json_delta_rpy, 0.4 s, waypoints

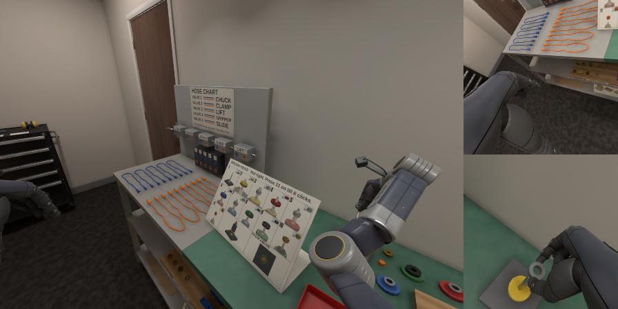R 626 -505 192, 15 20 -97, 79 -61 0, 12, tips 15 28 124, 15 66 125, 7 45 64, -10 43 57, -22 42 52. L 428 341 332, 0 0 -100, -100 0 0, 96, tips 15 12 123, 21 -106 124, 4 -106 125, -13 -107 122, -28 -104 102. Base. Camera 127 -8 594, 93 -9 -37, -9 -100 0

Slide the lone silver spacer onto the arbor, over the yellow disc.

{"right": {"position": {"x": -0.7, "y": 0.8, "z": -29.0}, "grip": 0.00, "thumb": {"thumb_x": 0.1, "thumb_y": 5.6, "thumb_z": -1.2}, "index": {"index_x": 0.7, "index_y": -5.6, "index_z": -1.2}, "middle": {"middle_x": 0.0, "middle_y": 0.0, "middle_z": 1.5}, "ring": {"ring_x": 0.5, "ring_y": -0.6, "ring_z": -0.7}, "little": {"little_x": 0.5, "little_y": 0.0, "little_z": 0.3}}, "left": {"position": {"x": 0.4, "y": -0.6, "z": 0.0}}, "base": {"forward": 0.1, "left": 0.0, "turn_left": 0.0}}
